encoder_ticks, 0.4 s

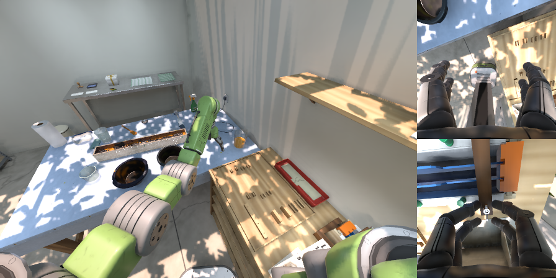R joints 99 -1 69 32 136 125 -160, 11 -667 152, 0 0 -100, -95 -30 0, 17, tips 18 -16 146, 18 17 147, -18 17 147, -18 -18 146. L joints -23 66 -12 63 111 158 -136, 635 -38 298, 0 0 -100, 0 -100 0, 126, tips 18 74 147, 18 -74 147, -18 -74 147, -18 74 147. Torso joints 848. Base. Camera 116 -8 850, 73 -4 -68, -6 -100 0
3170,2032,2838,2415,3598,3466,229,17,18,-16,146,18,17,147,-18,17,147,-18,-18,146,1788,2802,1908,2760,3310,3849,498,126,18,74,147,18,-74,147,-18,-74,147,-18,74,147,848,0,0,2048

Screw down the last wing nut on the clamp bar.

3170,2031,2838,2415,3598,3466,229,5,18,-10,146,18,10,147,-18,10,147,-18,-12,146,1788,2802,1909,2760,3310,3850,498,126,18,74,147,18,-74,147,-18,-74,147,-18,74,147,848,0,0,2048
